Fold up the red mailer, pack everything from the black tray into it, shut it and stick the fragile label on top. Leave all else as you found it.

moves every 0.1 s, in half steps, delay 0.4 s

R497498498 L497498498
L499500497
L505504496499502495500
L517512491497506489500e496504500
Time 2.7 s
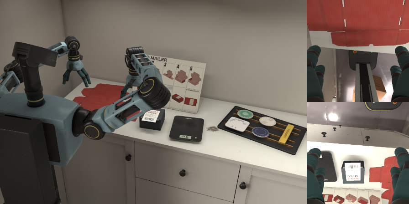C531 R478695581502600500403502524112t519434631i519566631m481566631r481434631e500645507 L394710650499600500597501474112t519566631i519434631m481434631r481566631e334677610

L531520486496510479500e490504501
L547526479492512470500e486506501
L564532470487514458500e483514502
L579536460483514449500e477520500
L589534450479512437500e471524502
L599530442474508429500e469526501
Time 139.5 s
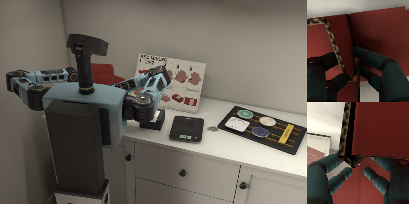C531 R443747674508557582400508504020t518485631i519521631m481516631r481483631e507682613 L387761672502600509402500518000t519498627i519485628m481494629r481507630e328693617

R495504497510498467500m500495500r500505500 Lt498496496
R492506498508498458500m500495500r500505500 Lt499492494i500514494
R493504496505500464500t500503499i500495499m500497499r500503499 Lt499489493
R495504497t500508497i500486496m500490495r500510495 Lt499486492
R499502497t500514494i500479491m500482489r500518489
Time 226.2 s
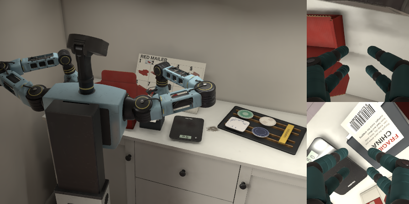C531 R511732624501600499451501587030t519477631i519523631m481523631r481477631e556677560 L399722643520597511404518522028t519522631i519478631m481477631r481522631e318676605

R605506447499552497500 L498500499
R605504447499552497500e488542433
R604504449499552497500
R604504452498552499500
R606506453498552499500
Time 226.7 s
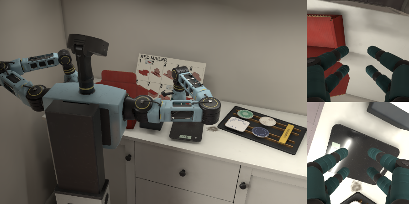C531 R533733615500600499484501599030t519477631i519523631m481523631r481477631e558686541 L399722643520597511404518522028t519522631i519478631m481477631r481522631e318676605

R607506451498552499500
R609504452499552497500e489522468
R609504452499552497500e491518476
R609502452499552497500e493514484
R606504453499552497500e496506491
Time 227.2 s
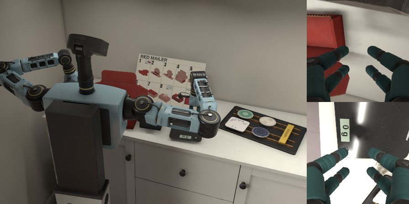C531 R554734606499600499519502598030t519477631i519523631m481523631r481477631e556693529 L399722644520597511404518522028t519522631i519478631m481477631r481522631e318676605

R606504453499552497500e497504494
R606504453499552497500
R607504451499552497500
R607502451499552497500
R609502452499552497500
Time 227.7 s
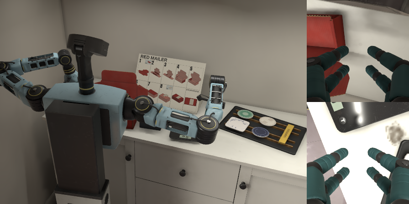C531 R576735597499600499551502586030t519477631i519523631m481523631r481477631e554696524 L399722644520597511404518522028t519522631i519478631m481477631r481522631e318676605

R608502454499552497500
R606502453499550497500
R603502454499550497500
R592500456499546497500
R579498463499540497500
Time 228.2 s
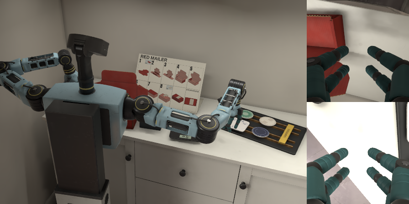C531 R595736589498600499575502566030t519477631i519523631m481523631r481477631e554695525 L399722644520597511404518522028t519522631i519478631m481477631r481522631e318676605

R558498471499528497500
hold
R515498490498508496500
hold
R499498497499502497500
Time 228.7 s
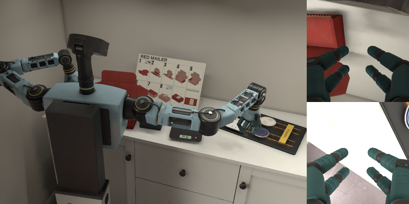C531 R617736579497600499594503535030t519477631i519523631m481523631r481477631e557690532 L399722644520597511404517522028t519522631i519478631m481477631r481522631e318676605

hold
hold
hold
hold
hold
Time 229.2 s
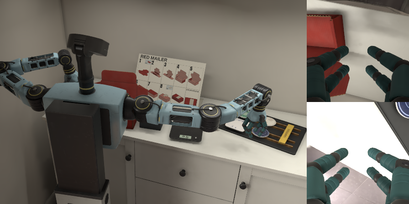C531 R622736577498600499596502528030t519477631i519523631m481523631r481477631e557688535 L399722644520597511404517522028t519522631i519478631m481477631r481522631e318676605

R498496496
hold
hold
R497496498
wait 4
B497496506
B492488516
B486478528
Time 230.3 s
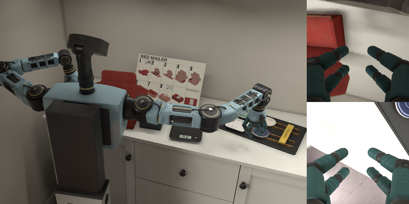C531 R622736577498600499596502528030t519477631i519523631m481523631r481477631e557689535 L399722644520597511404517522028t519522631i519478631m481477631r481522631e318676605

B481469539
B476461549
B472454558
B469448566
B467444571
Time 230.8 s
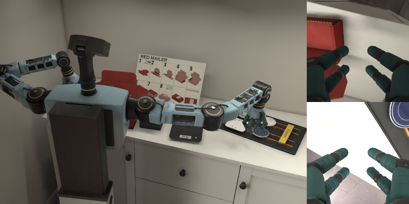C531 R624735583499600498594502533030t519477631i519523631m481523631r481477631e561689536 L398723637520597512403518516028t519522631i519478631m481477631r481522631e319676597

B466441574
B466440576
B466440576
B466442574
B468445569
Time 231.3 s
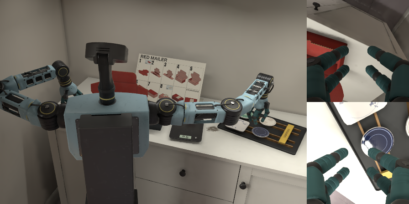C531 R634736608499600498584502554030t519477631i519523631m481523631r481477631e582689548 L401722609516597516402518494028t519522631i519478631m481477631r481522631e332676554

B470450563
B474456556
B478464547
B483472536
B488481525
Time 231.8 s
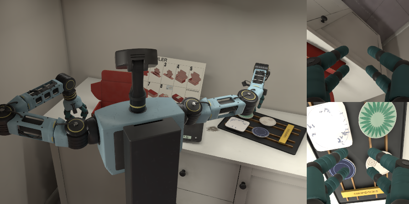C531 R637736640499600498567502574030t519477631i519523631m481523631r481477631e602688568 L413722579511597520407517468028t519522631i519478631m481477631r481522631e360676507

B493490513
hold
hold
hold
hold
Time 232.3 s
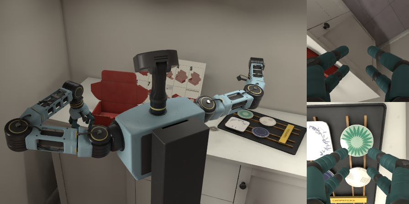C531 R635736656499600498556502583030t519477631i519523631m481523631r481477631e612689582 L421722565508597522412517455028t519522631i519478631m481477631r481522631e382676484

hold
hold
hold
hold
R497510498t500493500i500507500m500507500r500493500
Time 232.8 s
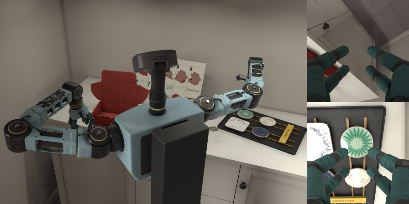C531 R634736657500600498556502583030t519477631i519523631m481523631r481477631e612689582 L421722565508597521412518455028t519522631i519478631m481477631r481522631e383676483

R497524498t500481500i500519500m500519500r500481500
R497544498t500470500i500529500m500529500r500470500
R495554497502498501500t500473500i500528500m500528500r500472500
R494552494
R494542494
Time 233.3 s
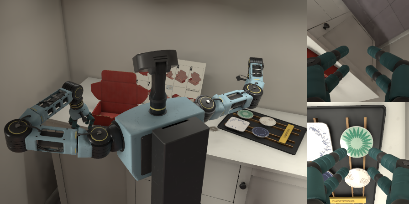C531 R634737656500600498556502583037t519473631i519526631m481526631r481474631e612689582 L421722565508597522412518455028t519522631i519478631m481477631r481522631e383676483

R496526495
hold
hold
hold
hold
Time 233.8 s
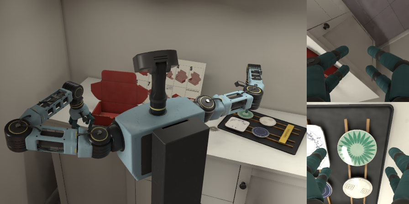C531 R634746656500600498555502583098t519443632i519557631m481557632r481444631e613690581 L421722565508597522412517455028t519522631i519478631m481477631r481522631e383676483

R500514493
R501532491
R502548489
R501554491
R500550493
R500544493
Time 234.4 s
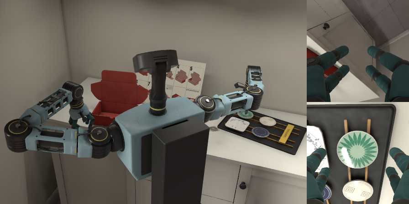C531 R633749656499600498555502583098t519443631i519557631m481557631r481443631e613690581 L421722565508597522412517455028t519522631i519478631m481477631r481522631e383676483

R500528493
R499514495
hold
hold
hold
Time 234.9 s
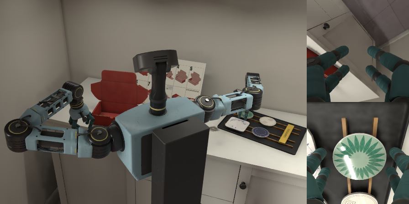C531 R634759655499600498555502583099t519443631i519557631m481557631r481443631e613691581 L421722565508597522412517455028t519522631i519478631m481477631r481522631e383676483

hold
R499500497t500499499
R498504496
R499506497
R499508497
R499508497
R499508497
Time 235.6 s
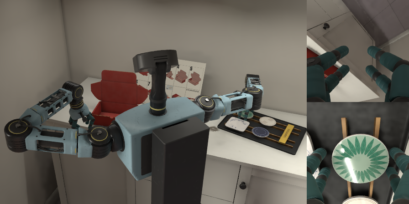C531 R634760655499600498555502583098t519443631i519557631m481557631r481443631e613691581 L421722565508597522412517455028t519522631i519478631m481477631r481522631e383676483

R499508497
R499498497t500500501
hold
Rr500499500
hold
